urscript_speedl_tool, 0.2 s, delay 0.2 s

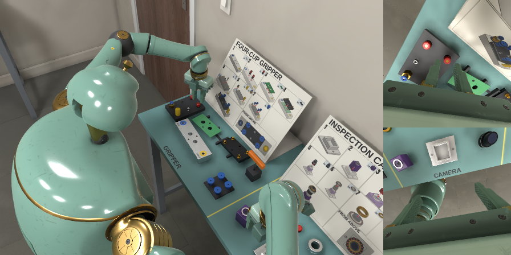R 184 832 372, -1 100 0, 50 0 -87, 110. L 28 963 1062, 0 100 0, 83 0 -56, 28. Base. Camera 1828, 0 73 68, 100 0 0

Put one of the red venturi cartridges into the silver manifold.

speedl(in_tool([0.000, 0.000, 0.000, 0.00, 0.00, 0.00]), a=5) # right
rq_move(0) # right
speedl(in_tool([-0.001, 0.002, 0.034, 0.00, 0.00, 0.00]), a=5) # left
rq_move(189) # left
set_base([0.000, 0.000, 0.00])
